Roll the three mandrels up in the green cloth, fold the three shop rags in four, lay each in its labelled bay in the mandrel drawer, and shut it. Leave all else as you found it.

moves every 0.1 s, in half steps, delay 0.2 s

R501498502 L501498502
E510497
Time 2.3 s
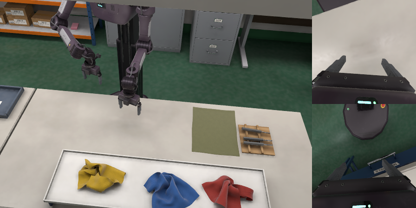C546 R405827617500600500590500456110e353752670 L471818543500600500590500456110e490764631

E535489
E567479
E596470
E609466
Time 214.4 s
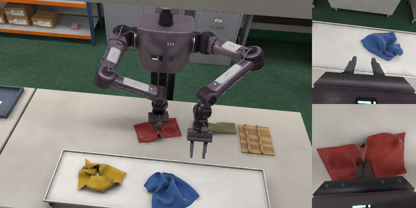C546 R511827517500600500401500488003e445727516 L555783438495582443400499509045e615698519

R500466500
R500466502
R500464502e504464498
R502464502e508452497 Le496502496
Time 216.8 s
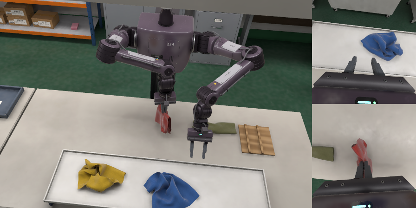C546 R519793518500600500401500488003e451693519 L555783438495582443400499509045e615698519

hold
hold
hold
hold
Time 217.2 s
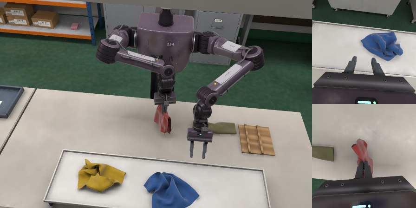C546 R519793518500600500401500488003e451693519 L555783439495582443400499509045e615698519

hold
L498498502
hold
L498498504502498500500
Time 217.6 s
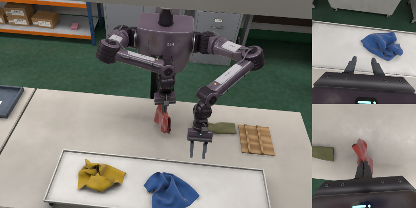C546 R519793518500600500401500488003e451693519 L555783438495582443400499509045e615698519

L501500512504496504500
L504502522507490509500
L507504533510484515500
L508506539512482519500
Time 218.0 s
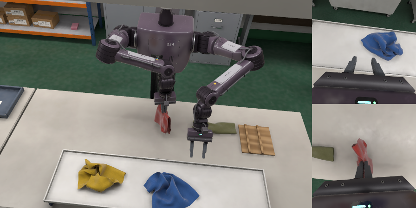C546 R518793518500600500401500488003e451693519 L555783440494583444400497506045e617699520

L510506541514482519500
L510506541514480519500
L508506541514480519500
L510508541514480519500
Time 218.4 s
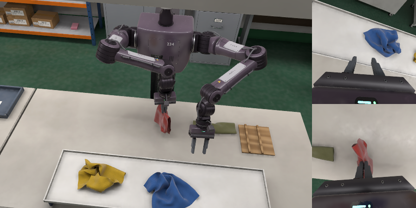C546 R519793518500600500401500488003e451693519 L558785449489587452402482489045e623701524

L510508541514480521500
L510506539514480521500
L508506539516480519500
L508508539516482519500
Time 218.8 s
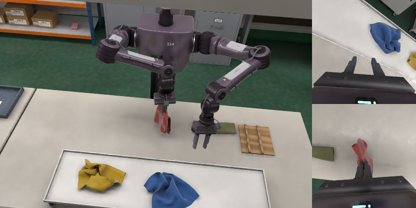C546 R519793518500600500401500488003e451693519 L560786457483589459408470474045e630705530

L508508541514482519500e525510530
L510506541514480519500
L508506539514480519500
L508510539514480521500
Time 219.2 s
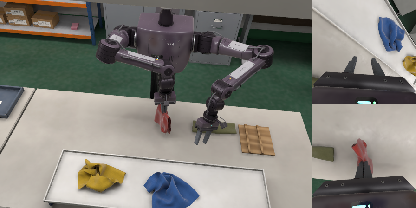C546 R519793518500600500401500488003e451693519 L563789466474591467420461455045e635708536

L506510540514480521500
L504510540514482519507
L500512540518482516500
L498514540519482514515
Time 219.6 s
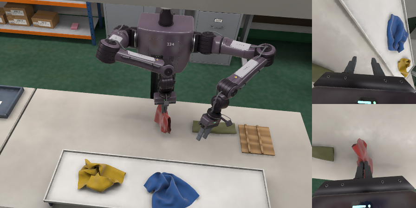C546 R519793518500600500401500488003e451693519 L564791473466590471433456441045e641712545

L496512539521482514500
L494512539521482514511
L494514539521482514500
L492514537521482514507
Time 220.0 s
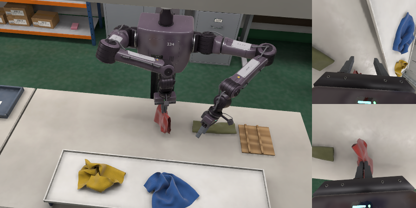C546 R518793518500600500401500488003e451693519 L564794483459589481449460424068e643715549

L492514537521482512500
L490514537519482512508
L492516537519482514500
L492516539521482514507
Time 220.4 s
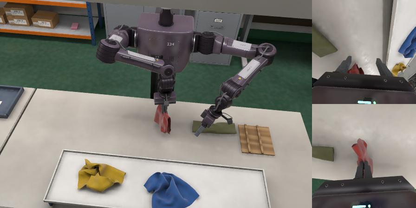C546 R519793518500600500401500488003e451693519 L562798491452587488465469412083e644717552

L492514539521482514500
L490512537521482514508
L490514537521482514500
L489514535519482514508
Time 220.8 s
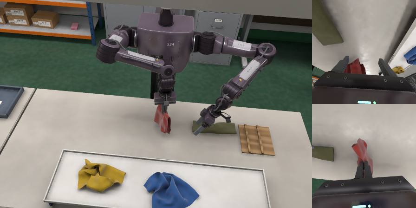C546 R519793518500600500401500488003e451693519 L561801498445583494479479405097e646719557

L490512537519482514500
L491510535519484514504
L493508529515486511500
L496508520511490507500
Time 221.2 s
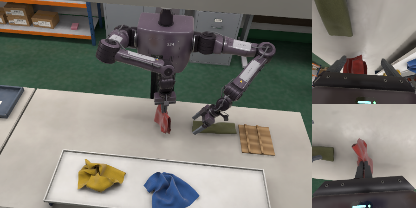C546 R519793518500600500401500488003e451693519 L559804506435576499496495400110e647721561

L497502510
hold
hold
R502498502500502500500 L500496496496504496500
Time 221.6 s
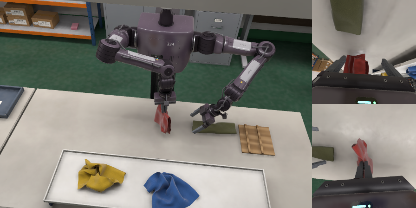C546 R519793518500600500401500488003e451693519 L558806508433574500500500400110e647721563

R508498501 L505490487489508493500
R518498500500504500500 L510486477485514489500
R526500499500506500500 L511484471481518488500
R522500500 L511482467479518486500
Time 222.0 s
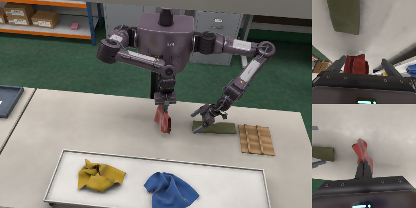C546 R520793518500600500401500489003e453694519 L559804506436576499496495400110e647721562

R512500501498502500500 L511482469478518484500
R508500501498504498500 L511480467479518486500e494486478
R508500501500504498500 L511482467479518486500e494484478
R510500501 L513482467478518484500
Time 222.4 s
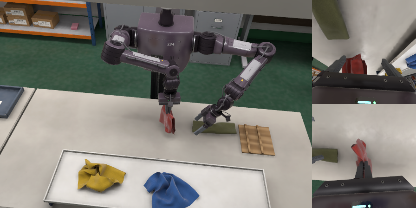C546 R525793517499600500400499492003e457694518 L562801499444582495480480404110e646719558

R512500503500502500500 L513480465481518486500
R512500501500504500500 L513478465481518486500
R512500501500504500500 L511476465479518486500
R514500501 L509478465479518486500
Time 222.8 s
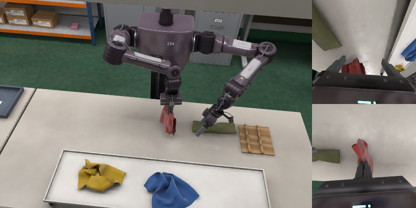C546 R528793517500600500400500495003e459695518 L566796489452587488462467413110e645717554

R514500503498502500500 L511480465479518486500
R514500503500504500500 L509480465479518486500
R516498500 L506480463479518486500
R514498499500502500500 L504482463478518484500
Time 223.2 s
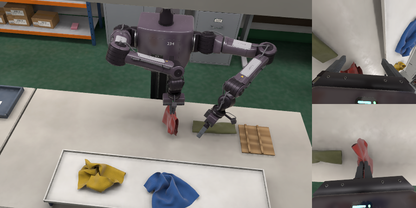C546 R531793517499600500400499497003e463696517 L568792482459589481449460424110e644715551

R514500501498504500500 L502484464478518484492
R512500503 L500486464482518484500e485482471
R512500501500502498500 L499488466484520481484e483478468
R514500501500504498500 L495488466484520481500
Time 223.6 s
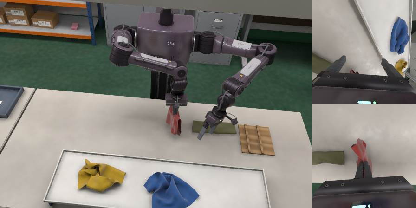C546 R535794516499600500400499499003e467696517 L569789472467590471432456441110e642713546

R514502501 L493490469486518481480
R514500501500502500500 L493490467486518479500
R516500500500504500500 L492492465486520479493
R516500502 L491492465486520481500
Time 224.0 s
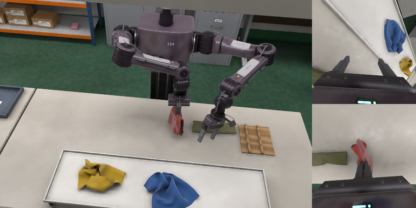C546 R538794516500600500400500501003e469697517 L568787465474591467420460455087e637709539

R514500501500502500500 L491492465486518481492
R514500501500502500500 L489492465484518479500
R514500501500504500500 L489492465484520479492
R514500501 L489492465486520481500e473484472
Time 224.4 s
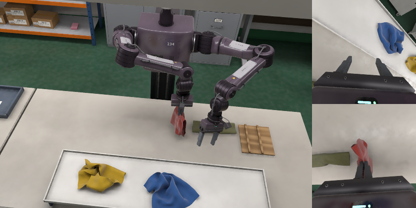C546 R542794516500600500400500504003e473698518 L566785456484590459408471474072e632706532

R516500500498502498500 L490492463486520481493
R514500501498504498500 L490492463486520479500
R514500503500504500500 L488492463486518479492
R514500501 L488492463484518481500
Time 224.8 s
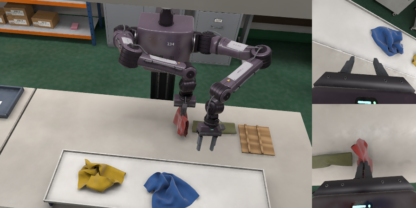C546 R546795515500600500400500506003e476699518 L564784447490587452402484492057e626703527

R514500501500502500500 L491492467484520481496
R512500501 L493492475488516485500
R508498501500502500500 L494494482493510489500
R502498502 L495496490495506494500
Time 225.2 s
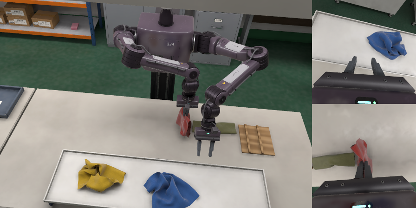C546 R549795515500600500400500508003e480700519 L563783440494583445400496505045e622702523

L496498498498502498500
hold
L498498504
hold
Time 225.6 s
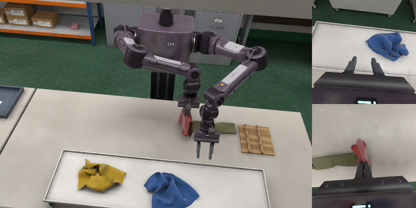C546 R550795515500600500400500508003e481700519 L562783438495582443400500509045e621701522

hold
R494502503
R490508503
R486514505
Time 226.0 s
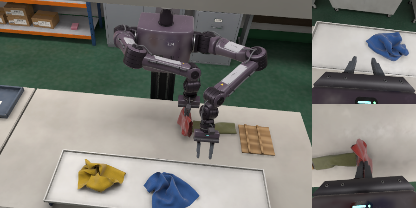C546 R549795515499600500400499508003e480700519 L562783438495582443400500509045e621701522

R482516506
R478516504500500498500
R474512505500500496500
R472510505499500494500
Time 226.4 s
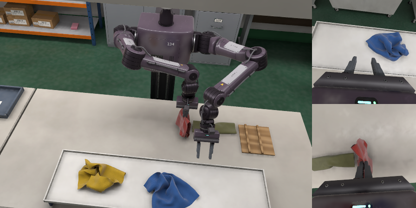C546 R546799515500600500400500508003e477702517 L562783438495582443400500509045e621701522

R472508505499502492500
R470508505499502492500
R470506505499500492500e455500496
R470506503499500490500e456498498
